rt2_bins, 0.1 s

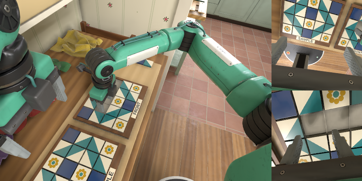R 556 -306 906, -1 0 -100, -8 -100 0, 57. L 577 -82 1154, 0 0 -100, 0 -100 0, 110. Base. Camera 399 15 1435, 8 -62 -78, -96 -25 9

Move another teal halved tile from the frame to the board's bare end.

0 132 139 126 128 128 128 124 128 128 128 128 128 128 0 128 128 128
